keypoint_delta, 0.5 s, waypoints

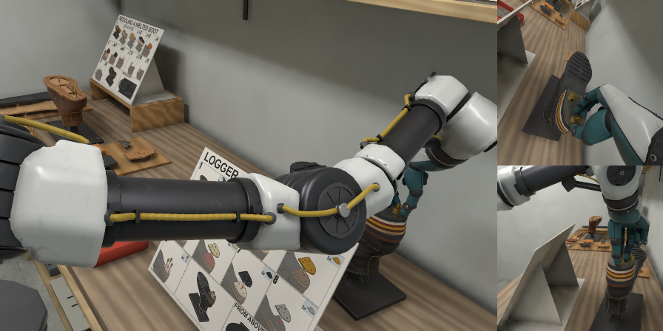R 294 419 714, 0 100 0, -32 0 95, 21, tips 15 29 124, 23 65 126, 6 65 125, -10 41 66, -21 40 59. Base. Camera 658, 2 44 90, 100 -4 0

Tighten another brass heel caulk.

R499501499496500510504500491t500505500i500494500m500495500r500500499l500500500 B500500500
